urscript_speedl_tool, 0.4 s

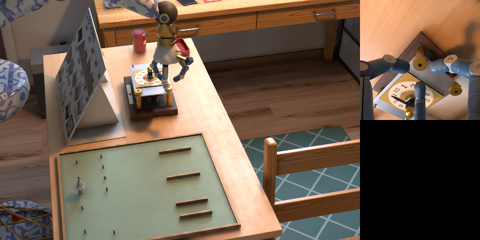R -55 1068 1654, 1 100 0, -93 1 -36, 34, tips 0 -25 133, 22 12 133, -22 13 132. Base. Camera 1183, -1 59 80, 100 2 0

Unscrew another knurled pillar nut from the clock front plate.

speedl(in_tool([0.001, -0.001, 0.061, 0.00, 0.00, 0.00]), a=5)
rq_move(195)
set_thumb([0.000, 0.000, 0.000])
set_index([0.000, 0.000, 0.000])
set_middle([0.000, 0.000, 0.000])
set_base([0.000, 0.000, 0.000])
